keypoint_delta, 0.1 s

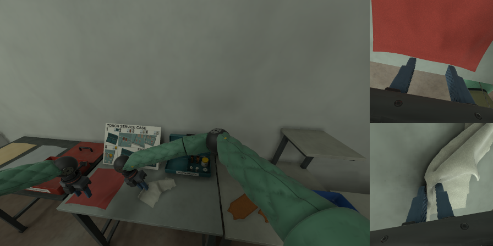R -232 692 443, 42 91 -6, 90 -42 -11, 15. L -521 642 376, 0 100 0, 99 0 -13, 50. Camera 716, 0 49 87, 100 -1 0

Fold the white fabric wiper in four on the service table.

R500500500496502501504498500 L500500500
